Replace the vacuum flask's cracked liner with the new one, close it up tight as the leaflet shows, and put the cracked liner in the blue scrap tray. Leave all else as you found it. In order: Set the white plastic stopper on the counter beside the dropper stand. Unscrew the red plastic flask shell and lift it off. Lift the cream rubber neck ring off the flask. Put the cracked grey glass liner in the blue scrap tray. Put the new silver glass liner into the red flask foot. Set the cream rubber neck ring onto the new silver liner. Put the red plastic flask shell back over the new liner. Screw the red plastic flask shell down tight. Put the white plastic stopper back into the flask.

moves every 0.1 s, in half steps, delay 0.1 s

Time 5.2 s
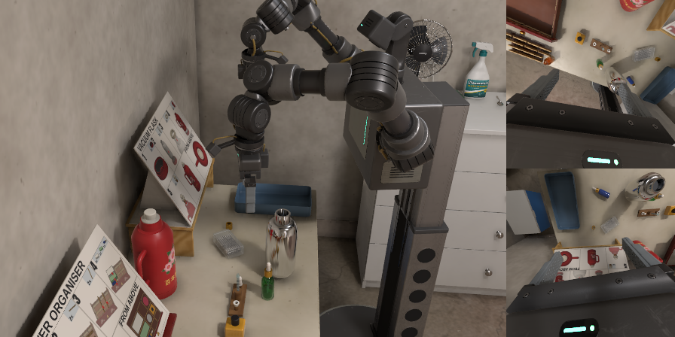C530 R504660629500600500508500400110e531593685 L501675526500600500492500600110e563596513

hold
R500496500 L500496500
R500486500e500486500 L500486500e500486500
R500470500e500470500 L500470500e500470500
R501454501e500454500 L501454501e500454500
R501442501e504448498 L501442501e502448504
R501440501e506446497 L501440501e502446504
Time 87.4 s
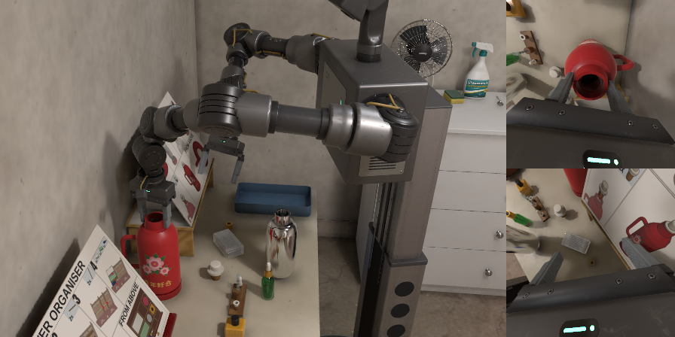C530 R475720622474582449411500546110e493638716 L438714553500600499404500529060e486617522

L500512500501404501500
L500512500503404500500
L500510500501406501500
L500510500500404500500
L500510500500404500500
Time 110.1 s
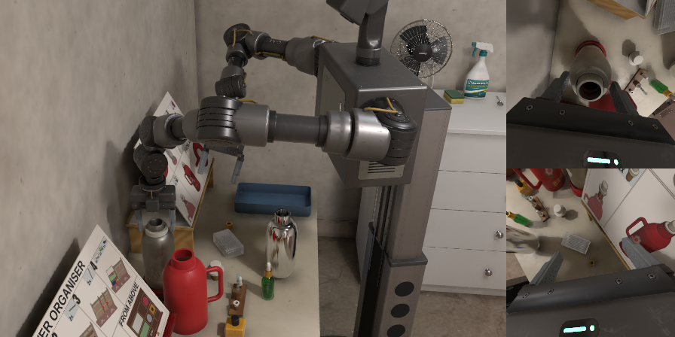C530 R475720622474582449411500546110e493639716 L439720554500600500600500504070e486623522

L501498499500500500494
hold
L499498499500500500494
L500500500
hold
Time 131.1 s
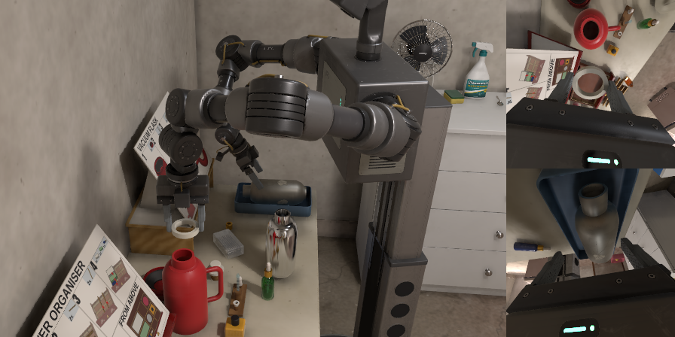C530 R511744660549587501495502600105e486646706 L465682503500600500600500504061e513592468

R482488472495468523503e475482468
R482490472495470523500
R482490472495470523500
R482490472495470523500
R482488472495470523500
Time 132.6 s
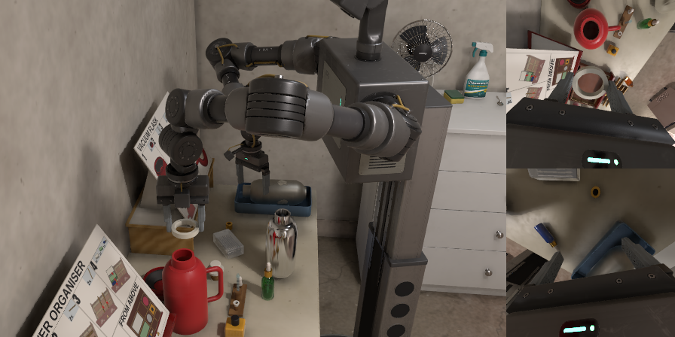C530 R505739636503599490426509567108e480646695 L465682503500600500600500504061e513592468

R502498460482470513500e509516511
R499496460481470515500
R499496460479472513500
R501496459479472513500
R502494460479470513500
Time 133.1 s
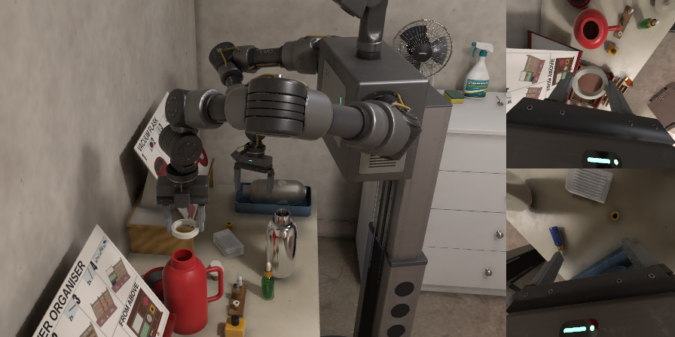C530 R505738627497597474412509546108e483650699 L465682503500600500600500504061e512591468

R502494460479470513500
R503494459479470513500
R505496457479470513500
R506496456479470513500e522530521
R508494455478472515500
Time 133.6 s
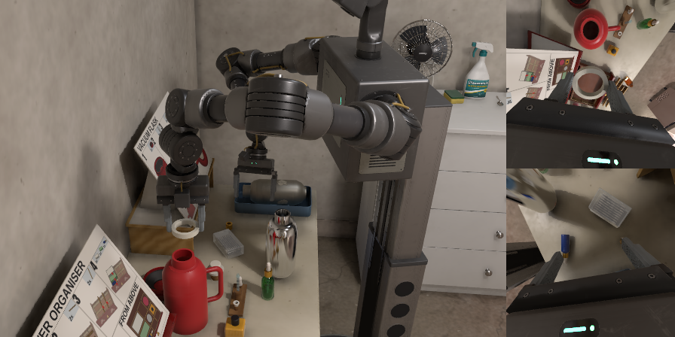C530 R505737618495591460403505524108e488656703 L465682503500600500600500504061e512591468

R517490447475476512500
R527488437473480508500
R535486434472484503500
R540484430470488502500
R542482430470492502500
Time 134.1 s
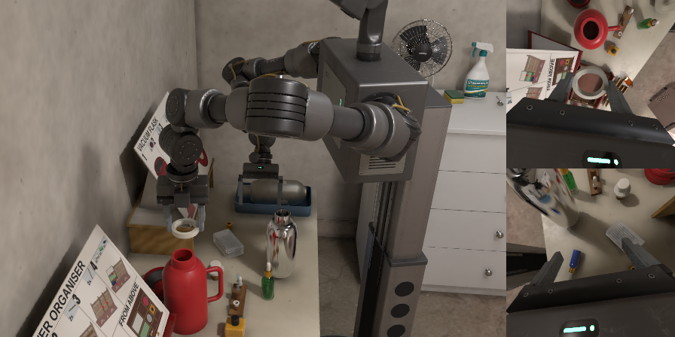C530 R512734603498580440400501505108e494668706 L465682503500600500600500504061e513592468

R542484427472492501500
R542482427472492501500e525556482
R542480430472492501500
R537482438475492501500
R533486448477494500500
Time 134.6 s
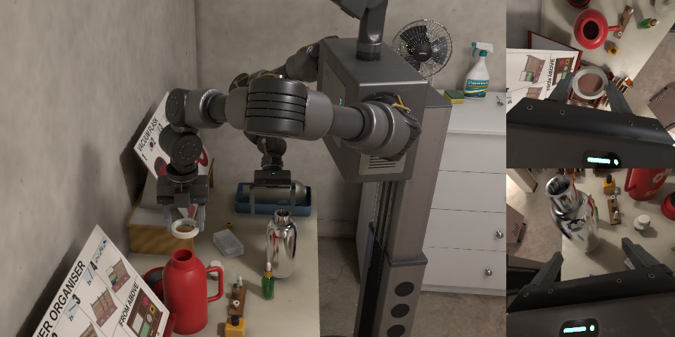C530 R521730586502565424400501498108e500681702 L465682503500600500600500504061e513591468

R525488463483496500500
R518490473487496499500
R510492484
R504498493497500500500
hold
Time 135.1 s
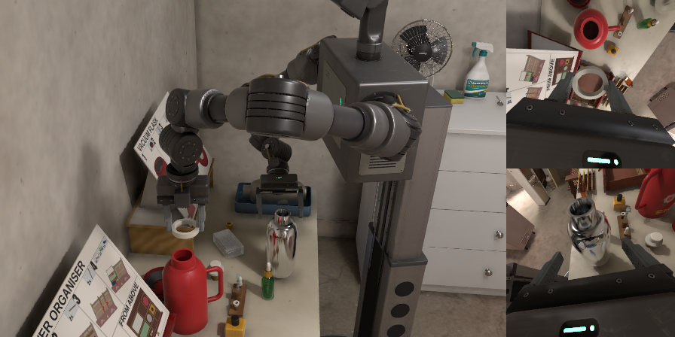C530 R525728580504558418400501495108e503686699 L465682503500600500600500504061e513591468

hold
hold
R501500496
R501502490
R501506482
R501508476
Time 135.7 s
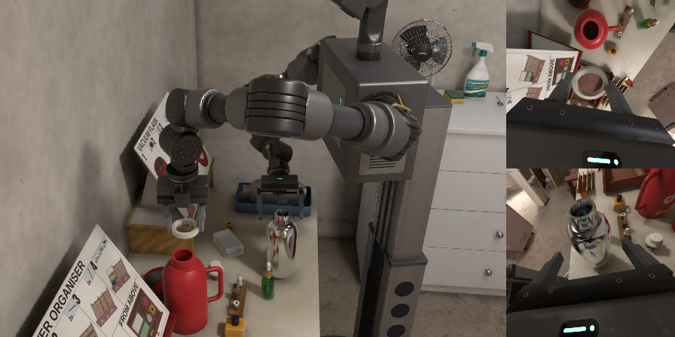C530 R525728579504557418400500496108e503687699 L465682503500600500600500504061e513591468

R501512470
R501516467499498501500
R501520467
R502518469e494518466
R501518470
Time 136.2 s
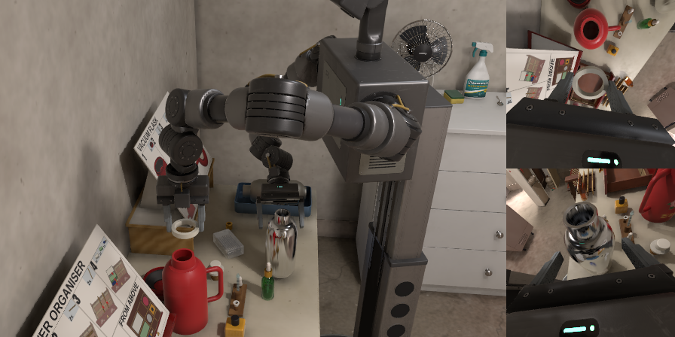C530 R525732571504557418400500495108e502692691 L465682503500600500600500504061e513592468

R499518469
R499518472
R501516476
R502512483
R503508489
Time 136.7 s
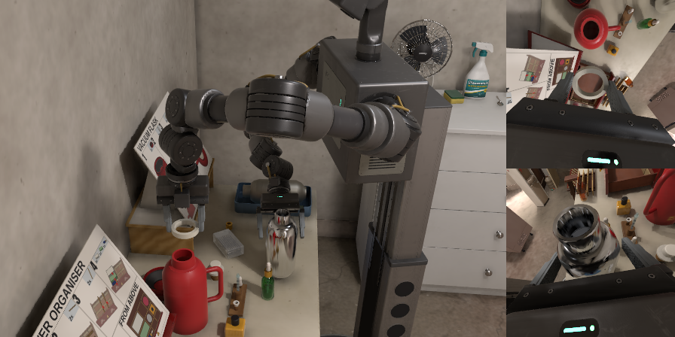C530 R525736566504557418400500495108e502695685 L465682503500600500600500504061e513592468

hold
R500502497
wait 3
R501500501500500500494
hold
hold
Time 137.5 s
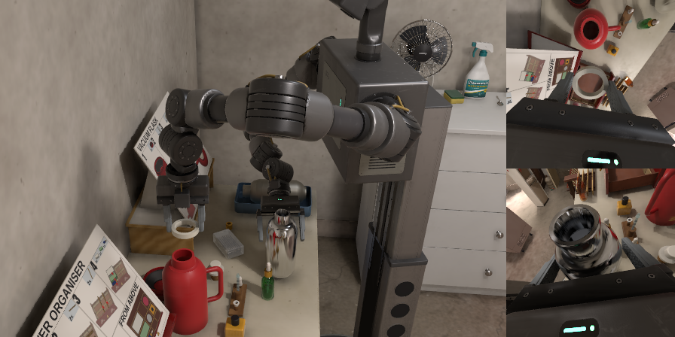C530 R525737564504557418400500495108e502696683 L465682503500600500600500504061e513592468

R500500500500500500494
hold
R500500500500500500494
hold
R500500500500500500494
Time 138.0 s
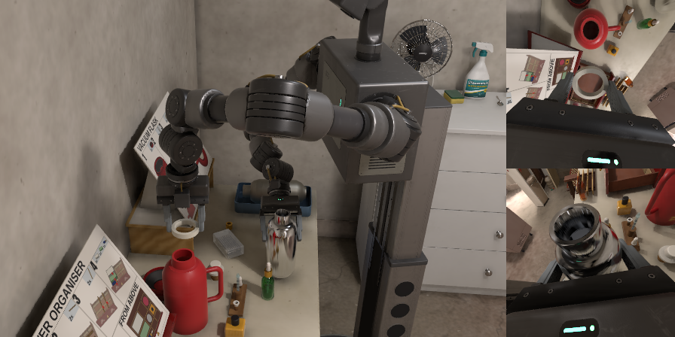C530 R525737565504557418400500495091e502696683 L465682503500600500600500504061e513592468

hold
R500500500500500500494
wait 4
R501492499
R501482499
R501468499
R500458500
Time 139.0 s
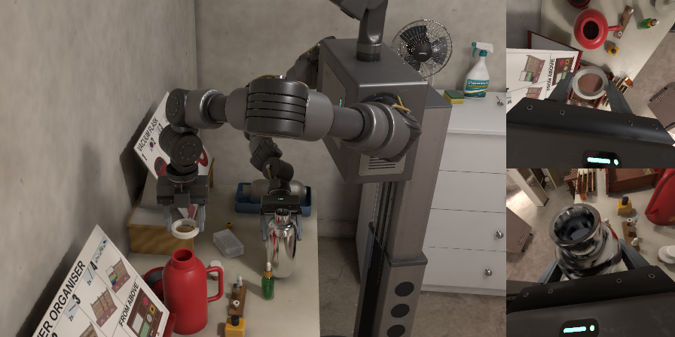C530 R525735564504557418400500495091e501695683 L465682503500600500600500504061e513592468

R500446500500502500500
R497438500
R483436500500508500500
R466444504500516500500
R451456505500524500500
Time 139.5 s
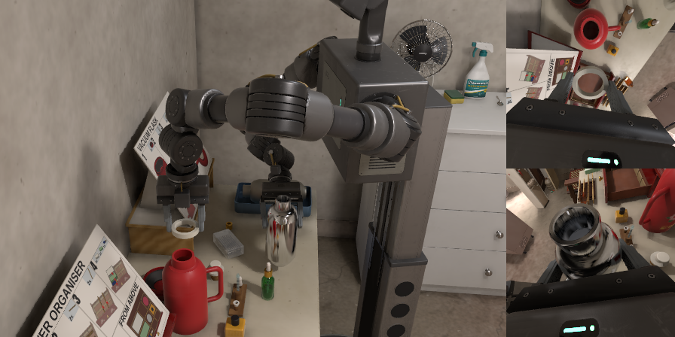C530 R524723565501558418400500498091e493688681 L465682503500600500600500504061e513592468

R442466508500528500500e486478506
R435470510499530501500
R434470508499532501500e487480505
R431476506500532500500
R432486501500532500500
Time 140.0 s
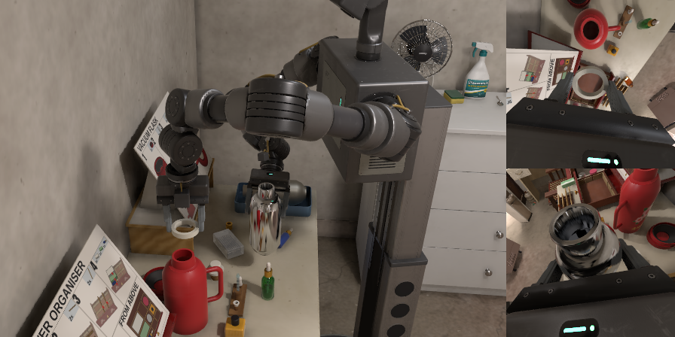C530 R509715566482557420402500522091e490683681 L465682503500600500600500504061e513592468

R429494499500532500500
R429496499500534500500
R426496499499534501500
R428496500499532501500e494500483
R428498500500532500500
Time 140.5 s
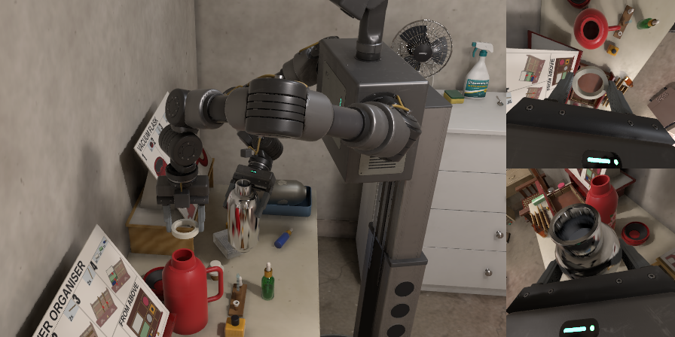C530 R494713566463557427410500545091e489683679 L465682503500600500600500504061e513592468

R429494501500532500500
R431498500500532500500
R431498500500530500500
R432500496500530500500
R433500494501530501500
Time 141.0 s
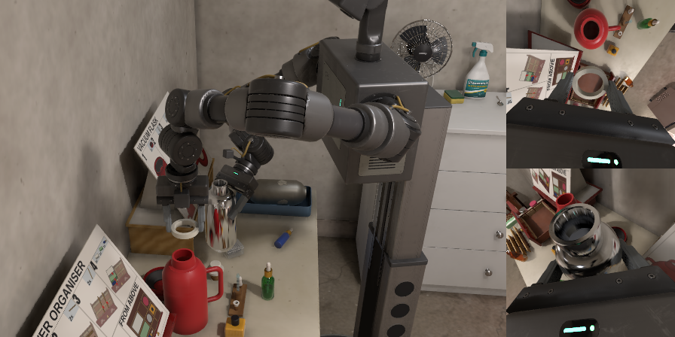C530 R477713566446557438425500566091e486681674 L465682503500600500600500504061e513592468

R437502487500526500500e506520465
R439498483500524500500
R440498479500520500500
R440500476501518501500
R440502476500516500500
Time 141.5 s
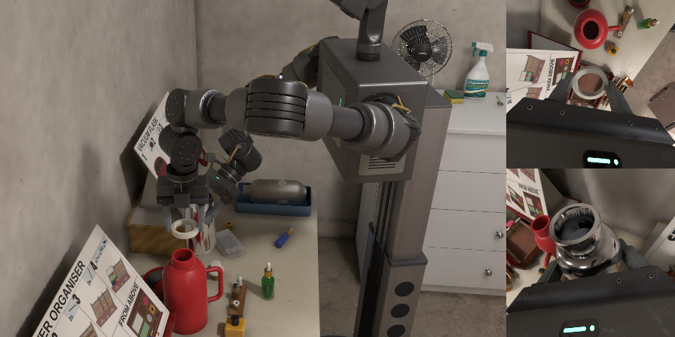C530 R460714562434558452441500581091e486685663 L465682503500600500600500504061e513592468

R439502474499516501500
R439502477499516501500
R440500476500514500500
R443504476500510500500
R446510476500508500500
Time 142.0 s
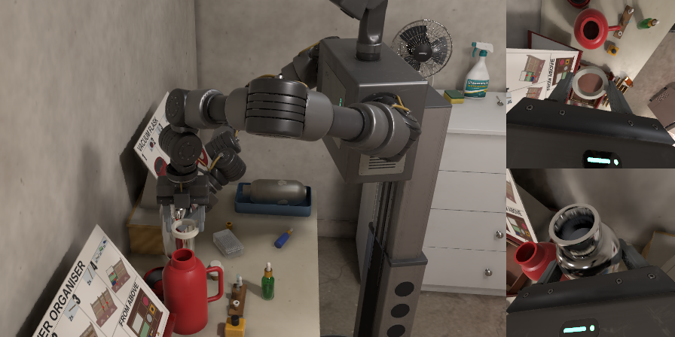C530 R446715556428558461452500588091e484683654 L465682503500600500600500504061e513592468

R450522477e489484471
R459532480
R473540485
R486540492
R498536496
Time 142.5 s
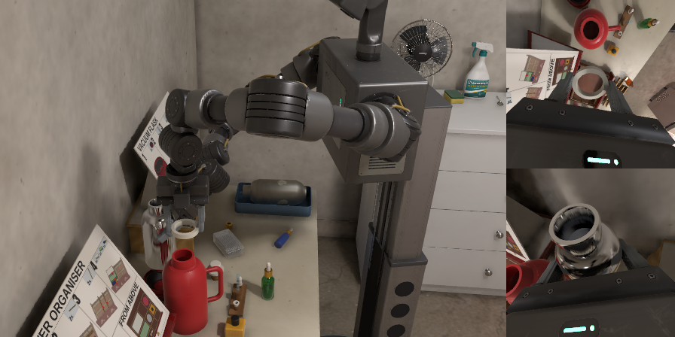C530 R435721551427557463455500589091e482680648 L465682503500600500600500504061e513592468

R503526500
R504514501
hold
hold
hold
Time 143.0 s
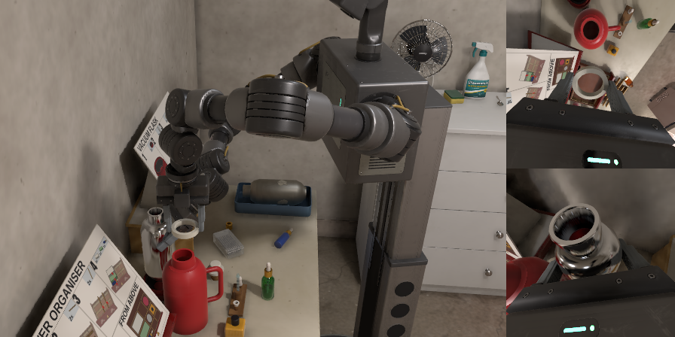C530 R435726551427557463454500589091e482680647 L465682503500600500600500504061e513592468

R500500500
R499502501
R499506501
R499510501
R499514501
R500516500
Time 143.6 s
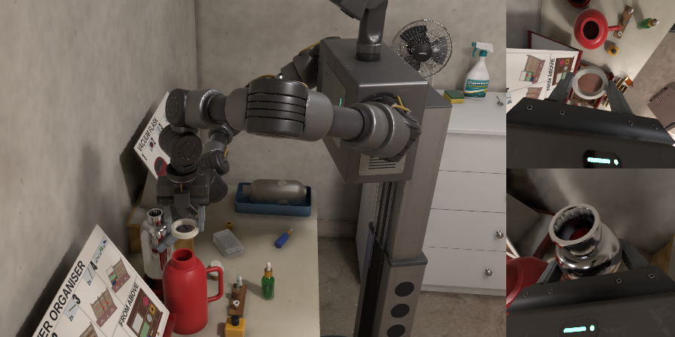C530 R435728551427557463454500589091e482680647 L465682503500600500600500504061e513592468

R500516500
R500514500
R500510500
R500508500
hold
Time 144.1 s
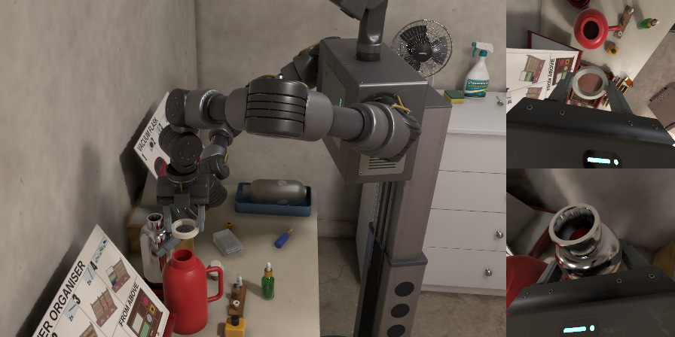C530 R435732551427557463454500589091e483680646 L465682503500600500600500504061e513592468

hold
R503498500
hold
hold
hold
hold
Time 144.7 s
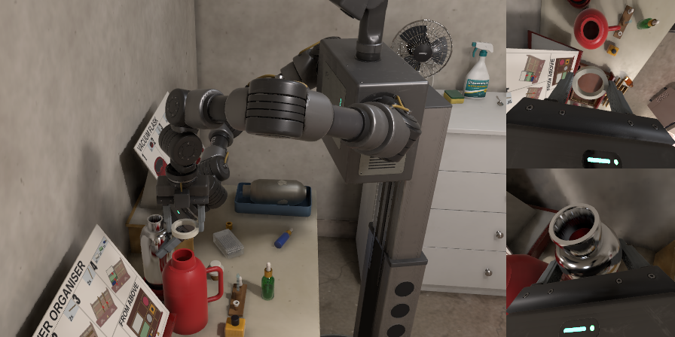C530 R435732551427557463454500589091e483680646 L465682503500600500600500504061e513592468

R500500500
hold
R500502500
R500502500
R503504500
R503502500
R503502500
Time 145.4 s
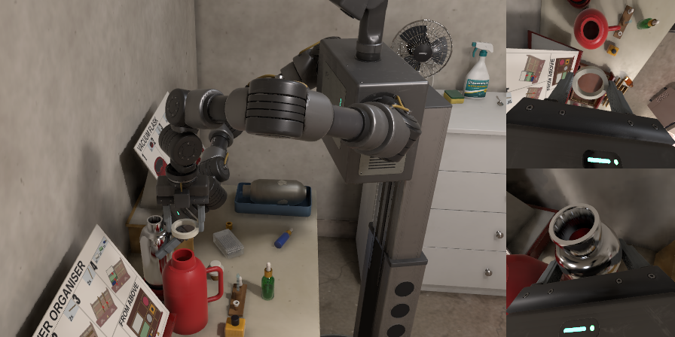C530 R434733551427557463454500589091e483681646 L465682503500600500600500504061e513592468

R503502500
R503504500
R503504500
R501504501
R501504501
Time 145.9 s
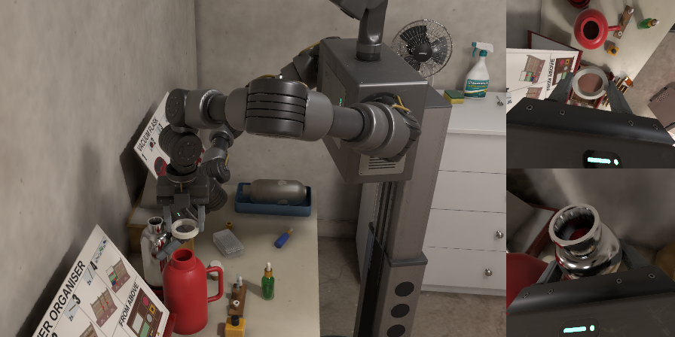C530 R435734551427557463454500589091e483681646 L465682503500600500600500504061e513592468

R500504503
R500504503
R500504503
R500504503
R500506500
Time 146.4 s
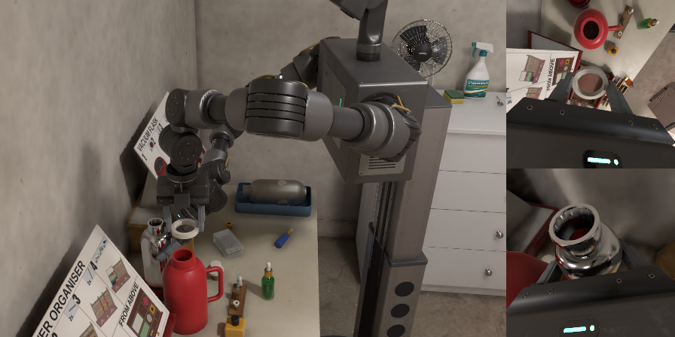C530 R435735551427557463454500589091e483681646 L465682503500600500600500504061e513592468

hold
R500498500
hold
hold
hold
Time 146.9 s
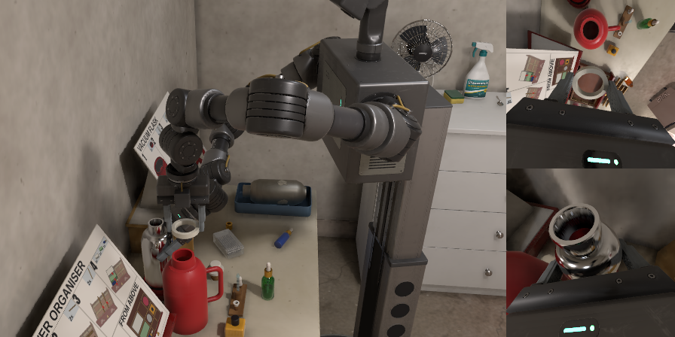C530 R435735551427557463454500589091e483681646 L465682503500600500600500504061e513592468

hold
hold
R500500500500500500519
hold
hold
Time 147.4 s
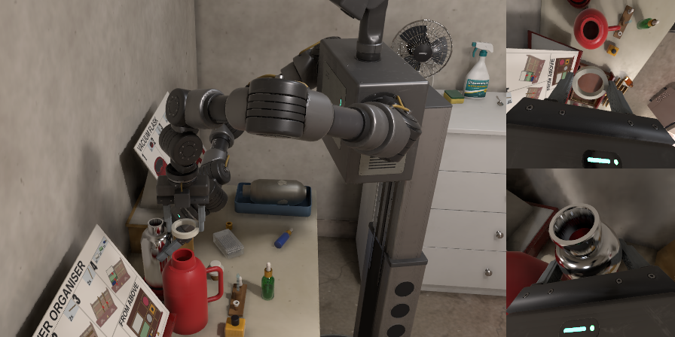C530 R435735551427557463454500589091e483681645 L465682503500600500600500504061e513592468

hold
hold
hold
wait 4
Re491486497
Re479462488
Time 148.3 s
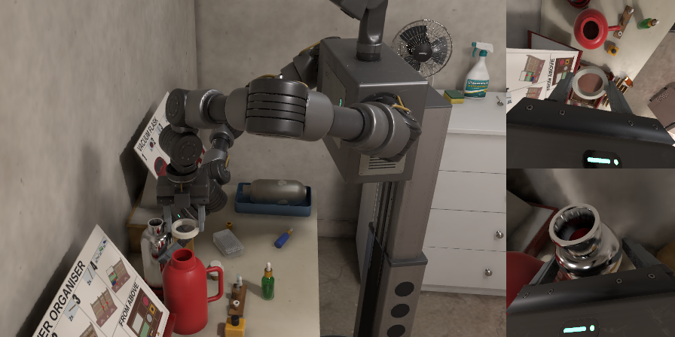C530 R435735551427557463454500589110e483680645 L465682503500600500600500504061e513592468

Re468438478
Re467428471
Re470426465
Re474428458
Re479428452
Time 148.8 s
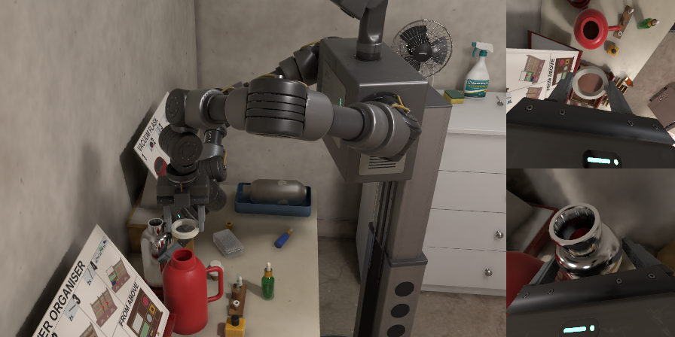C530 R435735551427557462454500589110e476665638 L465682503500600500600500504061e513592468

Re485428447
R504496501e491440455
R510492504
R517486508
R524480515
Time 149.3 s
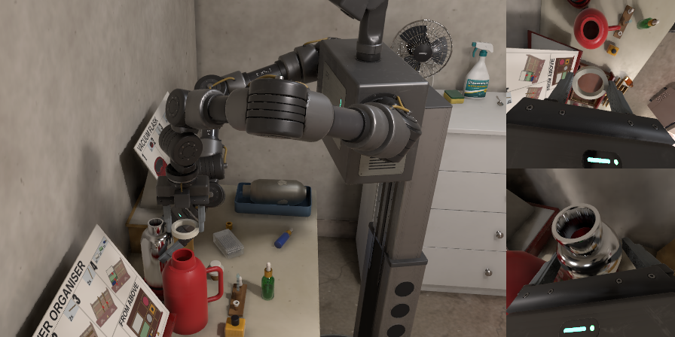C530 R436734551427557463454500589110e473653631 L465682502500600500600500504061e513592468

R530472518
R537466522
R544462523
R547460526500496500500
R546460527500494500500
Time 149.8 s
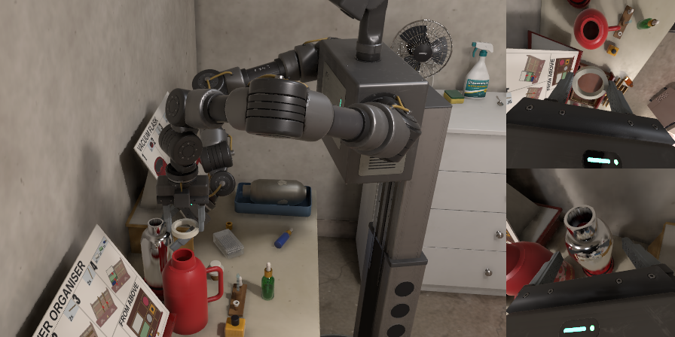C530 R445726557427557462454500589110e471651638 L465682503500600500600500504061e513592468

R542458532500494500500e492486537
R542458532500494500500
R539456532500492500500
R540456530500492500500
R540456527500492500500
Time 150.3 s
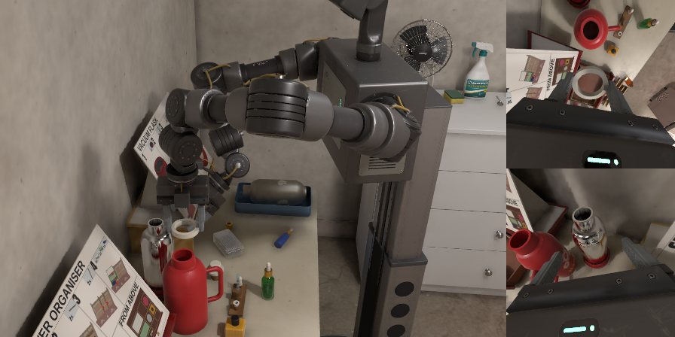C530 R455716564430557458448500586110e470649648 L465682503500600500600500504061e513592468

R542460526500492500500e505518518
R544460529500492500500e506520500
R539458532500490500500e500494494
R528458538500488500500e495470526
R514462546503486500500e497474581
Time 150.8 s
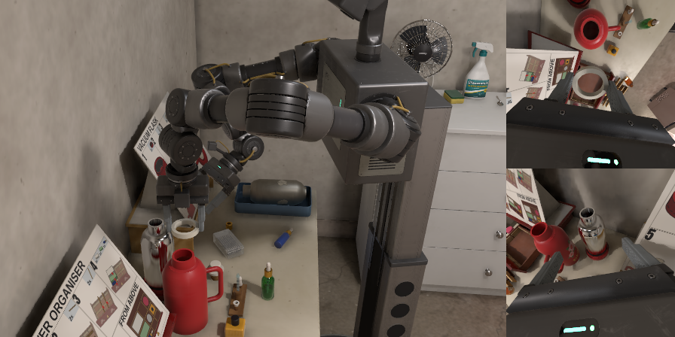C530 R464707570433557452442500582110e470652650 L465682503500600500600500504061e513592468

R505466555504484498500
R501468559503480497500
R501466559501478499500
R503462555500478500500
R507462551500478500500
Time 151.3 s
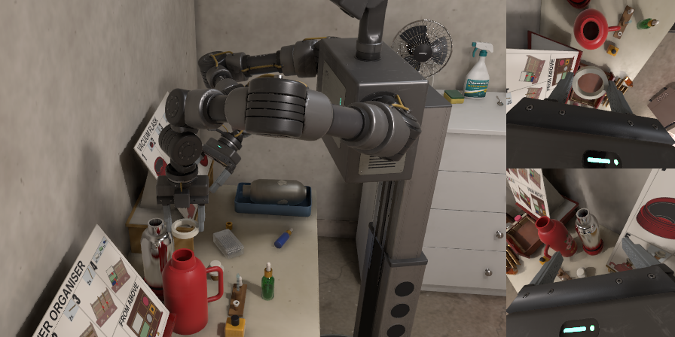C530 R465698585442559444430499571110e475650682 L465682503500600500600500504061e513592468

R508464549501478499500
R505466549501478499500
R503466552501480499500
R500468555500480497500
R500468555500480497500
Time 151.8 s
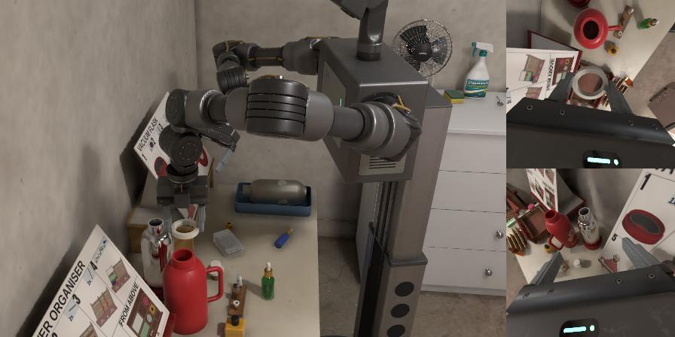C530 R466690595452560436420499560110e483647701 L465682503500600500600500504061e513592468

R501466554501480499500
R505468549501480499500
R505470544501482499500
R502478538501486499500
R501482531500490500500
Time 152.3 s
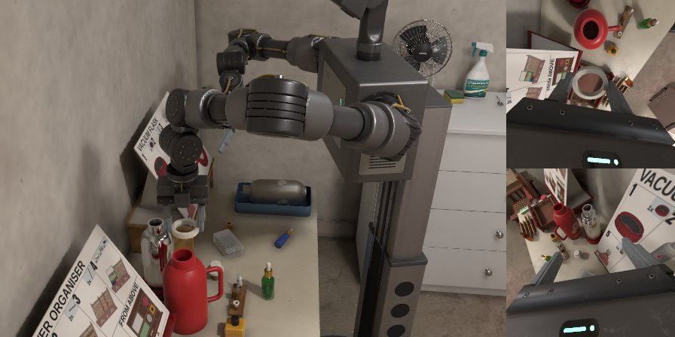C530 R467683608464561430411499546110e497640719 L465682503500600500600500504061e513591468

R502490521500494500500
R502494510
hold
hold
hold
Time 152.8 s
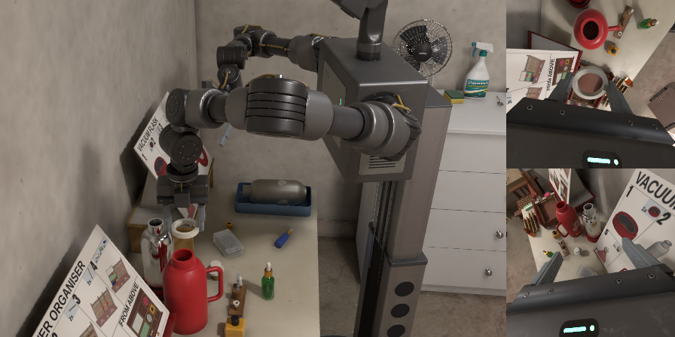C530 R467681611465561429410499543110e499639722 L465682503500600500600500504061e513591468

L496502507
L490504516
L486506526
L482510533
L477514544
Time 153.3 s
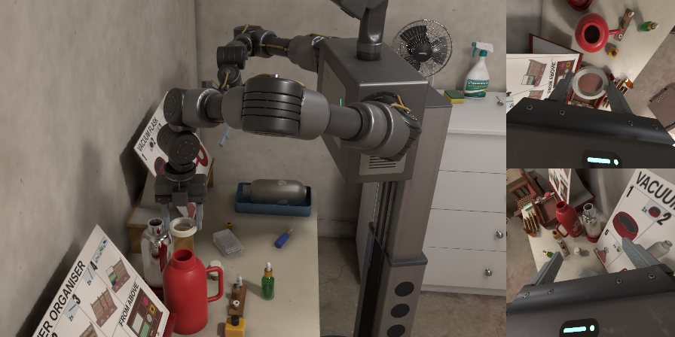C530 R467681611465561429410499543110e499639722 L463683507500600500600500504061e510592472

L469516553
L467518557
L470520557
L471520556
L471518556
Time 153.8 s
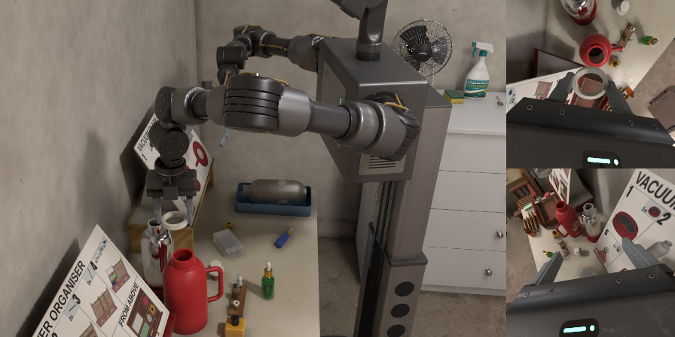C530 R467681611465561429410499543110e499639722 L456688519500600500600500504061e501596483

L473516557
L474518556e473512557
L473520557
L473524557
L472524559
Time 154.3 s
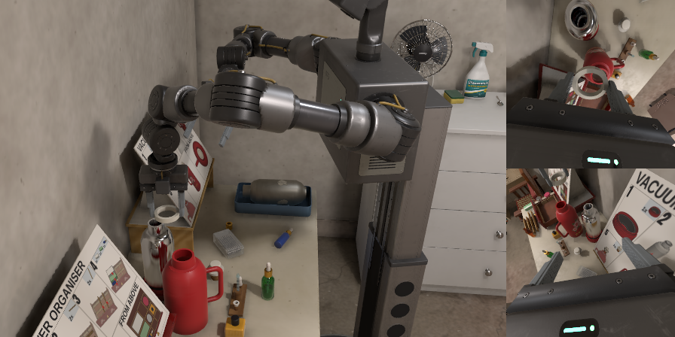C530 R467681611465561429410499543110e499639722 L449692533500600500600500504061e494600496

L470526557
L469526556
L470528554
L471528556
L473528551
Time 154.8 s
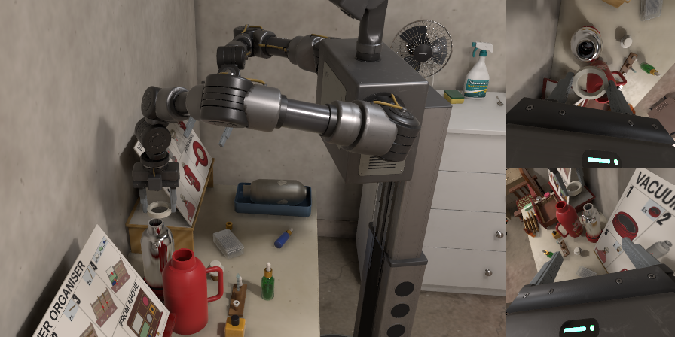C530 R467681611465561429410499543110e499639722 L442699546500600500600500504061e489607511

L478534546
L482540536
L491546521
L495544509
L500538500
